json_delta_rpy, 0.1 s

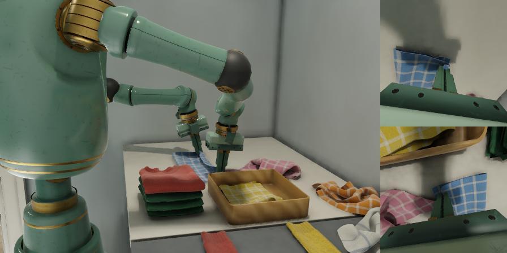R 463 -199 827, -8 7 -99, -93 37 10, 3. L 530 3 829, 23 -13 -96, 90 -35 26, 2. Base. Camera -233 -977 1222, 58 78 -24, 81 -59 1

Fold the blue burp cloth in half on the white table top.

{"right": {"position": {"x": 0.8, "y": -0.5, "z": -0.3}, "grip": 0.06}, "left": {"position": {"x": 1.0, "y": -0.2, "z": -0.4}, "grip": 0.15}}
